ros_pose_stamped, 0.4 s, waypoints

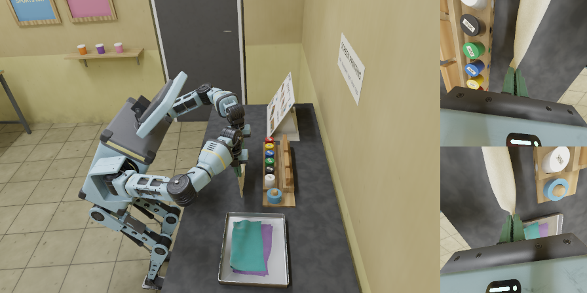R 581 -107 168, 10 0 -100, 100 1 10, 3. L 581 96 168, 10 0 -100, -100 -1 -10, 3. Base. Camera 718 -1202 1112, -15 80 -58, 99 13 -9
right_pose: {position: {x: 0.5810, y: -0.1069, z: 0.1679}, orientation: {x: 0.705, y: 0.708, z: 0.032, w: 0.036}}
right_gripper: {position: 0.0026}
left_pose: {position: {x: 0.5809, y: 0.0961, z: 0.1680}, orientation: {x: -0.710, y: 0.702, z: -0.034, w: 0.036}}
left_gripper: {position: 0.0025}
base: {forward: 0.0000, left: 0.0000, turn_left: 0.000}

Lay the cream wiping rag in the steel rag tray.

right_pose: {position: {x: 0.6165, y: -0.1067, z: 0.2092}, orientation: {x: 0.703, y: 0.708, z: 0.047, w: 0.050}}
right_gripper: {position: 0.0008}
left_pose: {position: {x: 0.6153, y: 0.0962, z: 0.2082}, orientation: {x: -0.710, y: 0.701, z: -0.050, w: 0.051}}
left_gripper: {position: 0.0000}
base: {forward: 0.0001, left: -0.0001, turn_left: 0.000}
